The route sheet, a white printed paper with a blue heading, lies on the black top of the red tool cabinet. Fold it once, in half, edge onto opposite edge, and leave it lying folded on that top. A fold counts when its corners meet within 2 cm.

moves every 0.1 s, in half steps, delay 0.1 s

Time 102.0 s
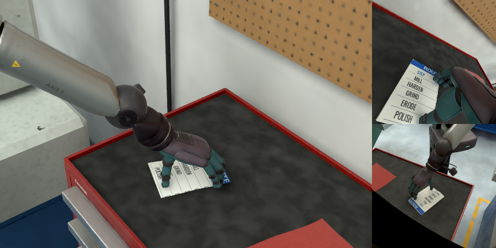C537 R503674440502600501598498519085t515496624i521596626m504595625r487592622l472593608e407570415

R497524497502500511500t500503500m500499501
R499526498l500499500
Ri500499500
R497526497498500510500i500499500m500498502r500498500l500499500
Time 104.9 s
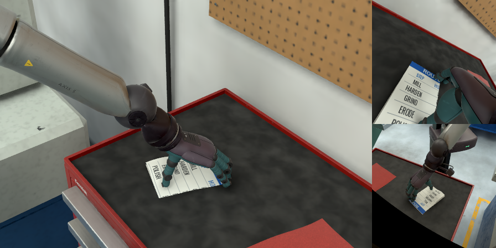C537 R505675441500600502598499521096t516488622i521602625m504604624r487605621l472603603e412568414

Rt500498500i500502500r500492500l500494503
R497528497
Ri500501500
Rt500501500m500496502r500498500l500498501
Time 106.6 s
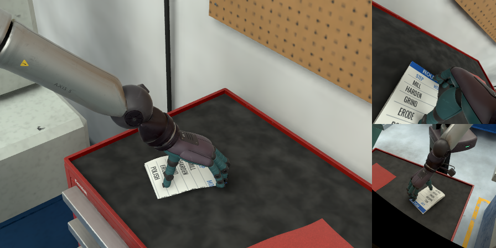C537 R504674441505600501598495521091t515490624i521596627m504595625r487592621l472592608e409569415

R489498493507500463500t500498499i500509497m500510500l500509496
R489496493508500457500t500497499r500511499l499510495e462510503
R489496493508500459500i500507498e466512504
R487500493507500463500e469514509
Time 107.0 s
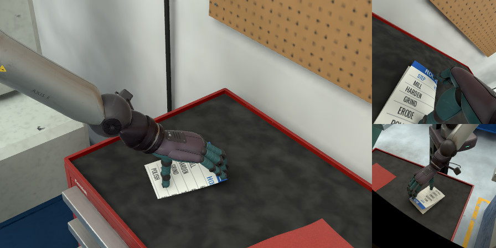C537 R504672440521598504595479521096t515489623i521600626m504605625r487602622l472601604e402571415

R491504496504500474500t500498500r500501500e481514510
Re491512510
R499512498500498490500
Rt500496499
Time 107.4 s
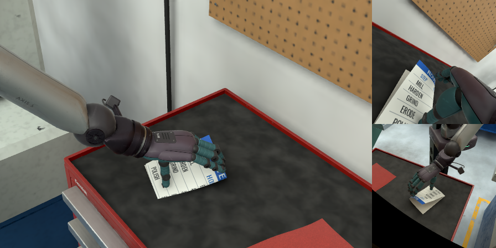C537 R503670440535593507591464520096t515490624i521605624m504605625r487607621l472604602e397572415

Rt500496499
hold
R499514496499500498500t500502500i500495501m500495500r500495500l500497502
R499516496499502504500t500503501
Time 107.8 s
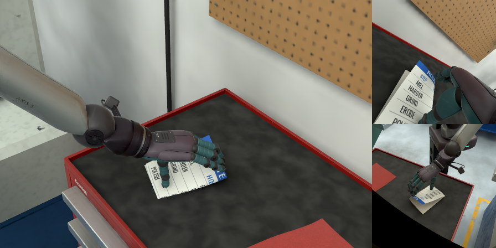C537 R503670440536593507591464520096t515490624i521605624m504605625r487606621l472604602e398571415

R499516494497504514500r500496500l500497502
R503520495494504523500t500502500m500501500r500494500l501495503
R509524498493502531500t499501500i500499500
R511526498492502533500
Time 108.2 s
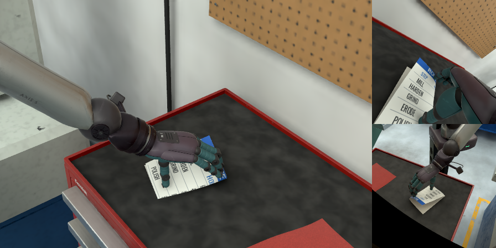C537 R502671440525597505595475519092t516494625i521600625m504602625r487599621l472599605e398572415

R511526498494500534500t499501500r500498500
R507524498497500530500m500499500
R505524495502498527500
R503522495504498519500i500499500l500499501
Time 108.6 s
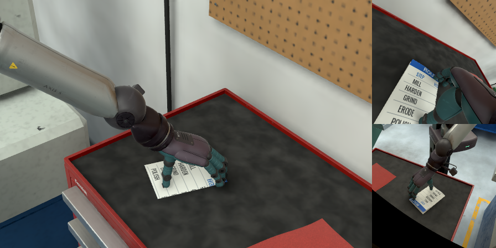C537 R503674440504600501598496519092t515494624i521599625m504602625r488596621l473597606e405571417

R501520496505498514500r500499500
R499522498504500511500t500502500i500499500m500499501l500498501
R499524498501500513500r500498500
hold
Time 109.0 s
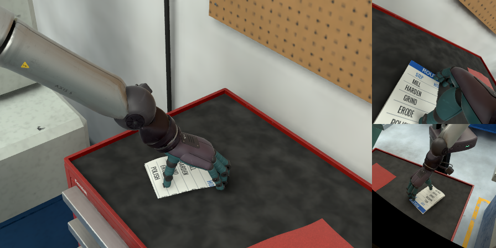C537 R504675440499600504598501519091t515494624i521599625m504601623r488595621l473595607e411568414

R497524497499498512500t500502500i500498500m500498502r500498500l500499500
Rt500502500
Ri500498500
Rt500503500i500497500m500498502r500498500l500500501
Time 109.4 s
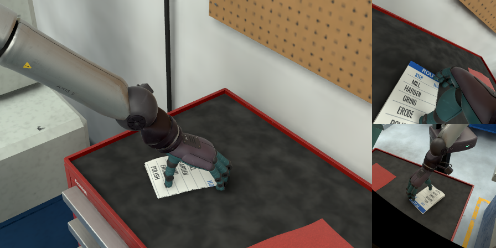C537 R504675440498600505598501520088t515496624i521598625m504600623r488593621l473593607e413568414

hold
Rm500497503l500498501
Rt500503501i500496501r500498500
Rt500503501m500496503l500499500
hold
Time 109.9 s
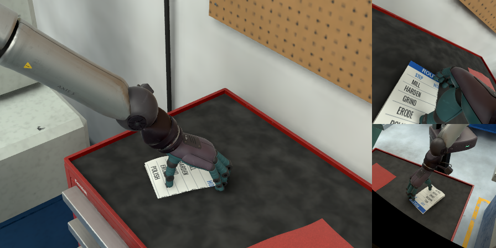C537 R504675440498600505598501520087t515497624i521597625m504600622r488591621l473592608e413567413

hold
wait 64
R488522499495500505500
R484518500492500498500
R482514500492500492500
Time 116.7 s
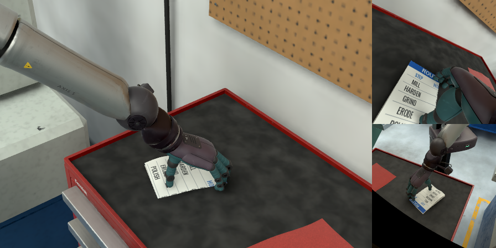C537 R504675440498600505598501519086t515497624i521597625m504600623r488590621l473591608e412568414

R484508498494500484500t500502500l500498501
R486504497500500475500t501499500i500501500m500498500r500503500l500501500
R486500497504500466500t501494500i500505500m500503500r500508501l500506498
R487500495506500466500t501491500i500507500m500505500r500512500l499510495
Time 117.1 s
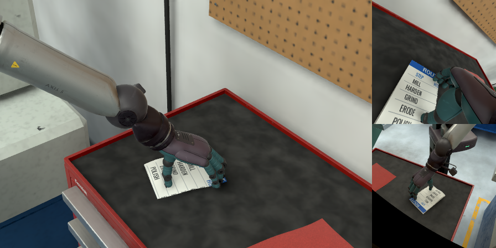C537 R503674440506600501598494519079t514501624i521594626m504596625r488590621l473591609e404571416

R489502495505500468500t501490499l499509496
R491504496505500470500t502490498i500502500
R491504496505500470500t502491498m500501500
R487502495506500466500t502491498
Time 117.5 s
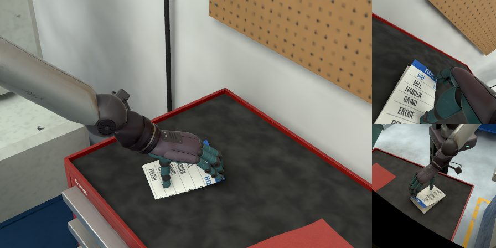C537 R502672440521598504596479519089t514497625i521601625m504601625r488602622l472599605e398572415

R484502496507500463500t502490497
R486504497505500470500t502490497
Rt502489497
Rt503488497
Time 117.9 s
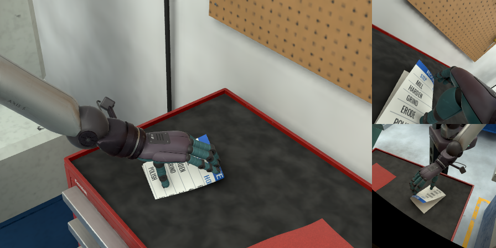C537 R501669440539592508590460518090t514496625i521601626m504602625r488602621l472602604e392574416

Rt503487496
Rt503487496
Rt503486496
Rt504486496
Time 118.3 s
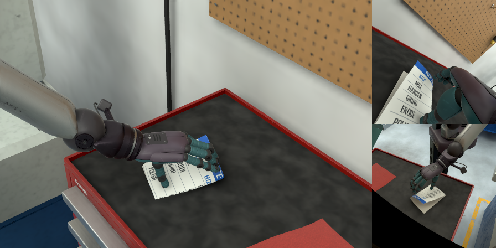C537 R501669439541591508589458517091t514495624i521601626m504602625r488602621l472602604e391575416

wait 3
Rt504488496
hold
hold
R508518502498494510500t505489496i500501500m500501500r500501500
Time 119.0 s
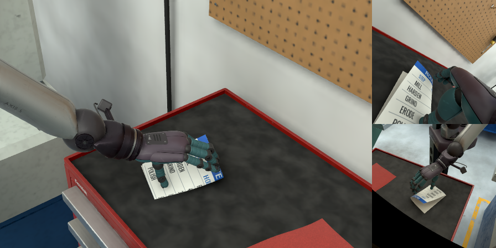C537 R501669439541591508589458518093t515494624i521601626m504602625r488602621l472602604e392575416

R515522506494486523500
R519526509492482533500t505491497m500501500
R514526510492482533500t501493498
R508524508491484531500t499494499i500501500r500497500l501498501
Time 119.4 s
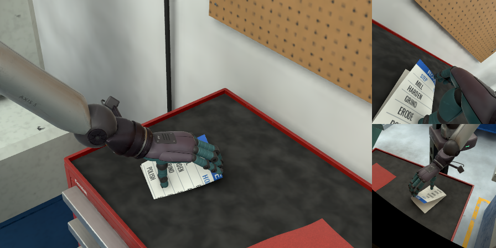C537 R503671440530595507592470524096t517490622i521602625m504602625r488603621l472602604e403567412

R504522507492488527500t499483492m500499500r500495500l501497502
R503520505492492523500t499486494i500496501m500488500r500492500l501494503
R504518501493496519500t499500500i500490500r500487500l500489504
R504510499494498517500t499508504m500492500
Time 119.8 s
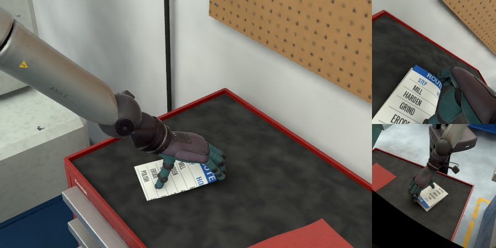C537 R503674442512599504594487532096t516479618i521603625m504602625r488599621l473598605e415563407

R502508499494500515500t499504502i500502499m500510500r500510500l499508496
R500508498497500512500t500503501i500510499
R500510498498500510500t500501501i500508500
Rt500503502l500504498
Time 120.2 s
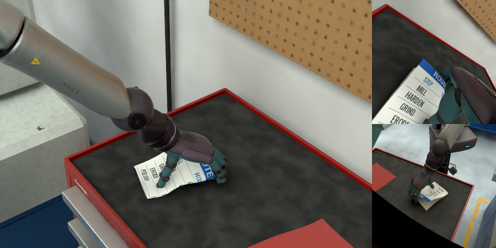C537 R503675442503600501594497533096t515481619i521597625m504593625r488597622l472596606e418563408

Rt500505503
Rt500508503
Rt500508503
Rt500503501m500498501r500490500l501491504
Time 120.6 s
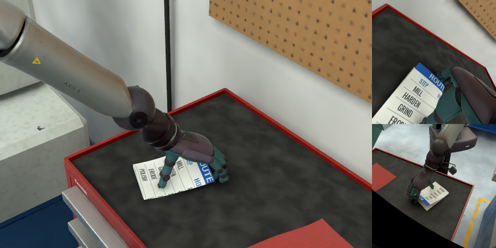C537 R503675442501600500594499533096t515486622i521603625m504594624r488603622l472603603e418563407

hold
hold
Rl500498501
Rr500499500
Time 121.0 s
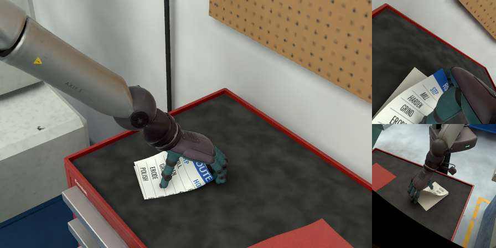C537 R504675442501600500594499533096t515486622i521603625m504593624r488594622l473594607e418563408

hold
hold
hold
hold
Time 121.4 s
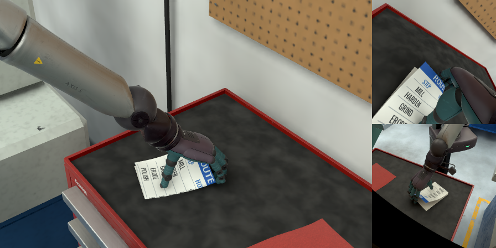C537 R504675442501600500594499533096t515486622i521603625m504593624r488593621l472594607e419563407

R495508495501500496500m500501502r500501500l500499501
R491504494503500488500i500501500m500505502r500505500l500502499
R489498493508500477500t500503501m500509501r500510500l500507497
R487494493512500468500t500504502m500509500l500509496
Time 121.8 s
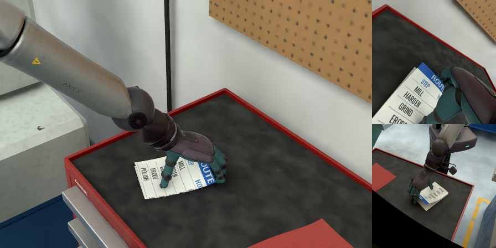C537 R504674442504600501594496533096t515487623i521603625m504594626r488595622l472594607e417563407

R485492492514500460500m500506499r500505500
R483492492514500458500t500505501i500499500m500500499r500499500l500501500
R481494491514500458500t500502501i500501500m500501500r500496500l500497501
R482496490514500458500l500497502
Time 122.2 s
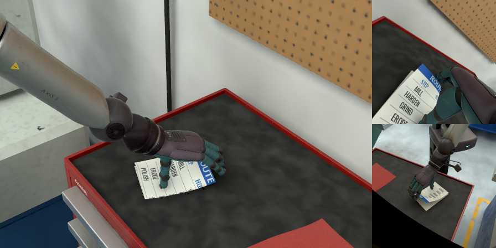C537 R502671442522597508592477532096t515489623i521601626m504603625r488603622l472602604e411562406

R484500490512500466500t501506501i500501499m500496500l500502499
R484506490508498473500t501507501i500499500m500495500r500496500l500498501
R487512493505500481500t500506501m500495500l500496502
R493514496503500486500t500506500i500496499m500495500r500495500l500496502
